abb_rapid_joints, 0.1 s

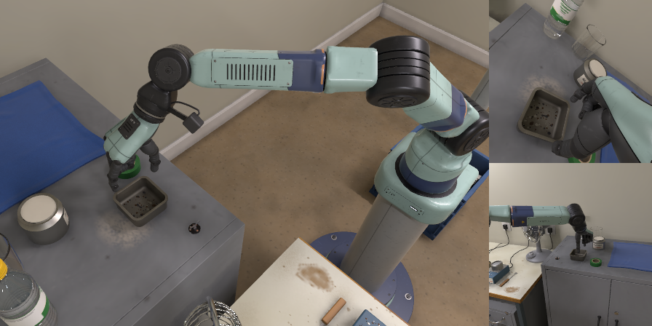R joints 19 51 -42 53 60 59 -52, 649 -397 975, 0 0 -100, 99 -15 0, 46, tips 15 5 125, 15 90 126, 6 43 74, -10 40 66, -22 39 60. Camera 910 74 1648, -50 -39 -77, -68 73 7
MoveAbsJ [19.5,51.4,-41.5,53.1,60.1,59.4,-52.2], vmax, fine, tool0;
g_MoveTo 46.3;
Set_thumb [15.4,5.4,124.7];
Set_index [15.2,90.2,125.6];
Set_middle [6.0,43.4,74.1];
Set_ring [-9.9,39.7,66.1];
Set_little [-21.5,39.2,59.8];

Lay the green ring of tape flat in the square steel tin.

MoveAbsJ [17.0,50.8,-45.6,56.7,58.3,54.4,-42.9], vmax, fine, tool0;
g_MoveTo 30.4;
Set_thumb [15.4,17.8,124.7];
Set_index [15.2,79.4,125.6];
Set_middle [6.0,43.4,73.9];
Set_ring [-9.8,39.8,66.6];
Set_little [-21.2,38.9,60.0];
